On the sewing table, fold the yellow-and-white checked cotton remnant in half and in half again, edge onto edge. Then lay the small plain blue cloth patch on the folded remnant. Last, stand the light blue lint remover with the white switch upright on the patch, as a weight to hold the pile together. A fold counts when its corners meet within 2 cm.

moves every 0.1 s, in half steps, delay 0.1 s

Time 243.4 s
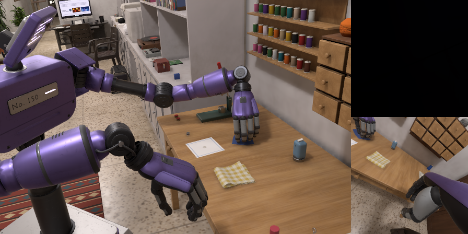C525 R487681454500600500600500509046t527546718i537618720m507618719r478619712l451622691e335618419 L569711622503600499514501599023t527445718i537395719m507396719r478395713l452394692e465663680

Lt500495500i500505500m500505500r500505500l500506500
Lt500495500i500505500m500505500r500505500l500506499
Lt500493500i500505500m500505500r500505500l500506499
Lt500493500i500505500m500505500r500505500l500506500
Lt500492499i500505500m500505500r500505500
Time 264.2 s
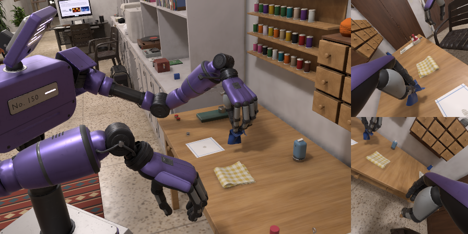C525 R487681454500600500600500509046t527546718i537618720m507618719r478619712l451622691e335618419 L559681593502600493465508594000t525432717i537410720m507412718r478412713l452408692e460675672

hold
hold
hold
hold
hold
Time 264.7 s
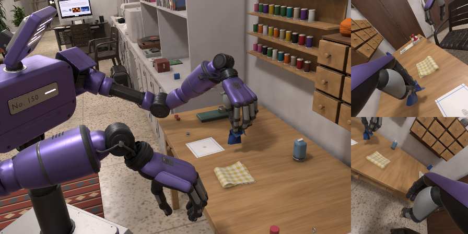C525 R487681454500600500600500509046t527546718i537618720m507618719r478619712l451622691e335618419 L559681593502600493465508594000t525432717i537410720m507412718r478412713l452408692e460675672

hold
hold
hold
hold
hold
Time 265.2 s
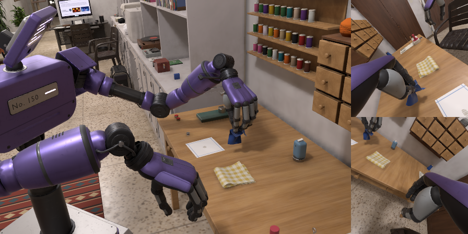C525 R487681454500600500600500509046t527546718i537618720m507618719r478619712l452622691e335618419 L559681593502600493465508594000t525432717i537410720m507412718r478412713l452408692e460675672

hold
hold
hold
hold
hold
